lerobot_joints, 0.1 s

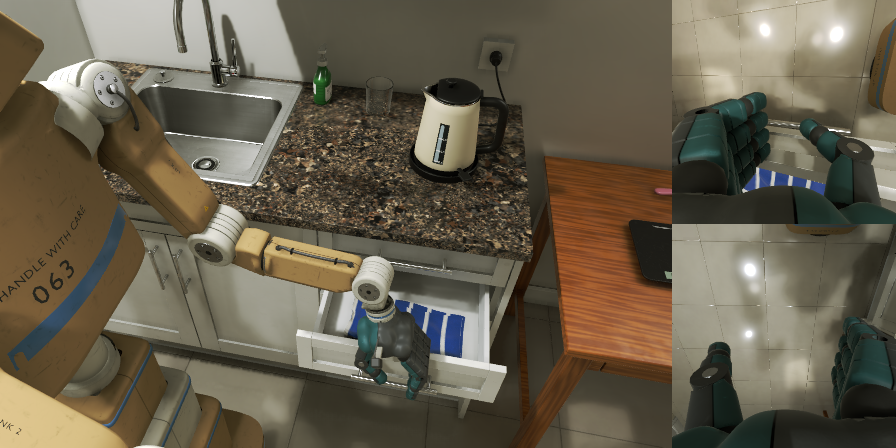R joints 51 13 52 14 -101 -83, 662 -243 889, 0 0 -100, 0 100 0, 156, tips 0 -96 181, 43 93 184, 14 93 184, -14 93 184, -43 93 184. L joints 25 4 67 15 -73 5, 610 176 729, 28 -19 -94, -96 -4 -27, 46, tips 0 37 180, 43 -34 183, 14 -34 183, -14 -34 183, -43 -34 183. Torso joints 576. Camera 595 -426 1784, -14 69 -71, 98 20 0
{"right_j1.pos": 50.7, "right_j2.pos": 12.6, "right_j3.pos": 52.4, "right_j4.pos": 14.4, "right_j5.pos": -101.0, "right_j6.pos": -83.4, "right_grip.pos": 100, "right_thumb_x.pos": 0.0, "right_thumb_y.pos": -95.8, "right_thumb_z.pos": 180.6, "right_index_x.pos": 42.7, "right_index_y.pos": 92.9, "right_index_z.pos": 183.7, "right_middle_x.pos": 14.2, "right_middle_y.pos": 92.9, "right_middle_z.pos": 183.7, "right_ring_x.pos": -14.2, "right_ring_y.pos": 92.9, "right_ring_z.pos": 183.7, "right_little_x.pos": -42.7, "right_little_y.pos": 92.9, "right_little_z.pos": 183.7, "left_j1.pos": 25.2, "left_j2.pos": 4.4, "left_j3.pos": 67.0, "left_j4.pos": 15.3, "left_j5.pos": -73.2, "left_j6.pos": 4.8, "left_grip.pos": 29, "left_thumb_x.pos": 0.0, "left_thumb_y.pos": 37.2, "left_thumb_z.pos": 180.0, "left_index_x.pos": 42.7, "left_index_y.pos": -34.4, "left_index_z.pos": 183.2, "left_middle_x.pos": 14.2, "left_middle_y.pos": -34.3, "left_middle_z.pos": 183.2, "left_ring_x.pos": -14.2, "left_ring_y.pos": -34.3, "left_ring_z.pos": 183.2, "left_little_x.pos": -42.7, "left_little_y.pos": -34.4, "left_little_z.pos": 183.2, "t1.pos": 576.1}

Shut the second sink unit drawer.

{"right_j1.pos": 50.7, "right_j2.pos": 12.6, "right_j3.pos": 52.4, "right_j4.pos": 14.4, "right_j5.pos": -101.0, "right_j6.pos": -83.4, "right_grip.pos": 100, "right_thumb_x.pos": 0.0, "right_thumb_y.pos": -95.8, "right_thumb_z.pos": 180.6, "right_index_x.pos": 42.7, "right_index_y.pos": 92.8, "right_index_z.pos": 183.7, "right_middle_x.pos": 14.2, "right_middle_y.pos": 92.8, "right_middle_z.pos": 183.7, "right_ring_x.pos": -14.2, "right_ring_y.pos": 92.8, "right_ring_z.pos": 183.7, "right_little_x.pos": -42.7, "right_little_y.pos": 92.8, "right_little_z.pos": 183.7, "left_j1.pos": 22.9, "left_j2.pos": 3.8, "left_j3.pos": 69.3, "left_j4.pos": 5.2, "left_j5.pos": -72.5, "left_j6.pos": 5.5, "left_grip.pos": 29, "left_thumb_x.pos": 0.0, "left_thumb_y.pos": 37.4, "left_thumb_z.pos": 179.9, "left_index_x.pos": 42.7, "left_index_y.pos": -34.5, "left_index_z.pos": 183.0, "left_middle_x.pos": 14.2, "left_middle_y.pos": -34.5, "left_middle_z.pos": 183.0, "left_ring_x.pos": -14.2, "left_ring_y.pos": -34.5, "left_ring_z.pos": 183.0, "left_little_x.pos": -42.7, "left_little_y.pos": -33.4, "left_little_z.pos": 184.2, "t1.pos": 576.1}
